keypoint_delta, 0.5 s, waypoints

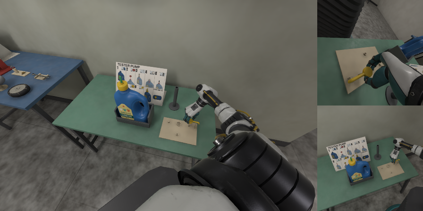R 220 720 479, 0 100 0, -90 0 -44, 27, tips 15 25 124, 24 68 125, 6 66 125, -10 40 58, -21 40 53. Base. Head -36 49. Camera 804, 0 76 65, 100 0 0

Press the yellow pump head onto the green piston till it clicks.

R424429538489500487511500516t502526492i498486496m500488496r499502498l500502498 B500500500
